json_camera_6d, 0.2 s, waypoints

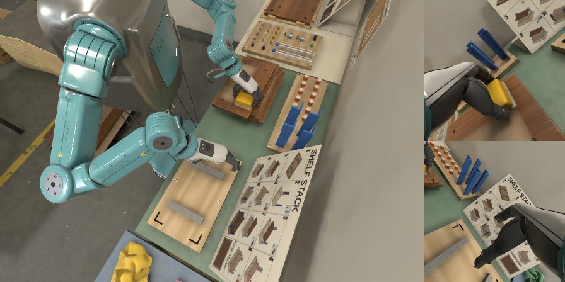R 9 65 633, 6 45 89, 99 9 -12, 96, tips 15 -12 123, 21 106 124, 4 106 125. L 135 -160 846, 10 46 88, -89 -35 29, 63, tips 14 -3 125, 20 -80 126, 4 -81 126. Base. Camera 808, -6 -45 -89
{"right": {"position": [0.009, 0.065, 0.633], "rotation": [0.135, -0.888, 0.439, 0.989, 0.092, -0.117], "gripper": 0.096, "thumb": [0.015, -0.012, 0.123], "index": [0.021, 0.106, 0.124], "middle": [0.004, 0.106, 0.125]}, "left": {"position": [0.135, -0.160, 0.846], "rotation": [-0.443, 0.813, -0.378, -0.891, -0.352, 0.288], "gripper": 0.063, "thumb": [0.014, -0.003, 0.125], "index": [0.020, -0.080, 0.126], "middle": [0.004, -0.081, 0.126]}, "base": [0.000, 0.000, 0.000]}

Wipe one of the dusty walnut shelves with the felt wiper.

{"right": {"position": [0.009, 0.066, 0.634], "rotation": [0.134, -0.889, 0.438, 0.989, 0.092, -0.117], "gripper": 0.096, "thumb": [0.015, -0.012, 0.123], "index": [0.021, 0.106, 0.124], "middle": [0.004, 0.106, 0.125]}, "left": {"position": [0.134, -0.157, 0.848], "rotation": [-0.445, 0.812, -0.378, -0.891, -0.361, 0.274], "gripper": 0.048, "thumb": [0.018, -0.027, 0.124], "index": [0.021, -0.063, 0.123], "middle": [0.004, -0.073, 0.125]}, "base": [0.000, 0.000, 0.000]}
